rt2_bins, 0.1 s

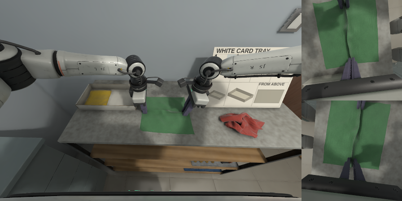R 461 -179 909, 0 9 -100, 100 -3 0, 13. L 469 31 909, 0 -9 -100, -100 2 0, 2. Base. Head 0 49. Camera 148 0 1355, 66 0 -75, 0 -100 0

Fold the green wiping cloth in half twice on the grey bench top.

0 127 127 128 128 127 128 242 128 128 128 128 128 128 249 128 128 128 128 128
